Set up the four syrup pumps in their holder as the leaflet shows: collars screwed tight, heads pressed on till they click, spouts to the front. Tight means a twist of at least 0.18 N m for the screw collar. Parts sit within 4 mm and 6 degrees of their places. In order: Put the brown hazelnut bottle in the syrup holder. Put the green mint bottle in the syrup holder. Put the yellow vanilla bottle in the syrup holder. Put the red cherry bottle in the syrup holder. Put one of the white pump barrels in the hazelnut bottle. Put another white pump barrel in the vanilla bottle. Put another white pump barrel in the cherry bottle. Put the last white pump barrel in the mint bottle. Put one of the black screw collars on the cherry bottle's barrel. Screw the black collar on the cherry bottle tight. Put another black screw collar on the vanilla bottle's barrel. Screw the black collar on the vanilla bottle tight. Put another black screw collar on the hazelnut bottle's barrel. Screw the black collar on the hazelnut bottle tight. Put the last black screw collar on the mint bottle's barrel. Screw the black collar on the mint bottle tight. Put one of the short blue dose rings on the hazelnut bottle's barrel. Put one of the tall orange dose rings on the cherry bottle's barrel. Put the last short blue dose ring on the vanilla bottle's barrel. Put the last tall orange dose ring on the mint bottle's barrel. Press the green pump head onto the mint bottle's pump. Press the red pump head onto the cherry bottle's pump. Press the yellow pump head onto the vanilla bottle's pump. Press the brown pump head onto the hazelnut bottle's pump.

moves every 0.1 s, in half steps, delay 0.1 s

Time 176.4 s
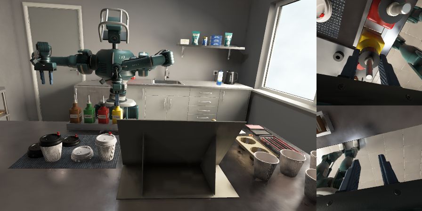C516 R323551538496600503400496493036e285520594 L444576523499600500489500599036e512504535

L500502500498612500500
L500502500500614500500
L500500498500614500500
L500500498500614500500e502504500
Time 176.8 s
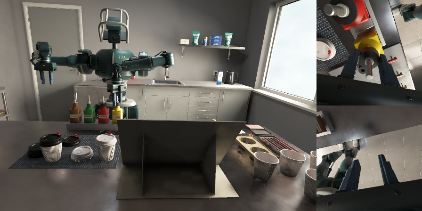C516 R323551538496600503400496493036e285520594 L444576520499600501564500577036e512506535

L500502500498614500500
L500502500498614500500
L500502500500614500500e502504500
L500500498500614500500
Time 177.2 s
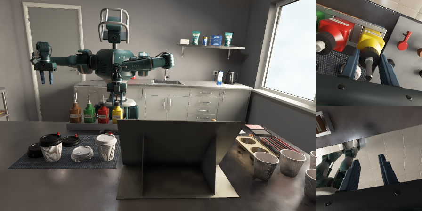C516 R323551538496600503400496493036e285520594 L442576518499600501599500516036e512508535

L500500498500614500500
L500502500500612500500e500502500
L500502500500612502500
L500502500500606500500
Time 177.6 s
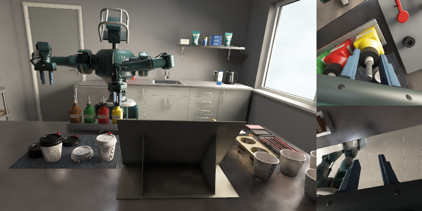C516 R324551538496600503400496493036e285520594 L438576518500600501573501432036e512509535

L500502500500570500500
hold
hold
hold
